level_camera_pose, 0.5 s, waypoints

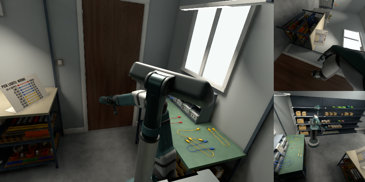R -180 573 1022, 6 51 86, -99 -4 9, 21, tips 15 22 124, 15 72 125, 6 43 74. Base. Camera 918, 4 41 91, 100 -10 0
R455643506506551586401496509021t500500500i500500500m500500500 B500500500

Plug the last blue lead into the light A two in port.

R455644506506551586401496509022t500499500 B474500499
